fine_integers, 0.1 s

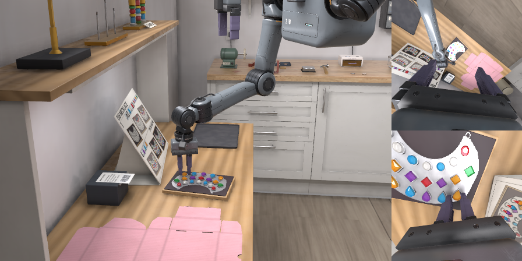R 452 -132 37, 0 0 -100, 99 -16 0, 21. L 316 -57 539, 0 0 -100, 0 100 0, 94. Base. Camera 856 1317 709, -28 -90 -32, -95 30 -1
45223,-13197,3682,-23878,-20392,-49,2100,31554,-5655,53943,-1,-31413,-7,9400,0,0,0

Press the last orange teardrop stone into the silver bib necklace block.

45269,-13230,3989,-23889,-20401,-78,3200,31552,-5653,53947,-3,-31414,-9,9400,-4,4,0
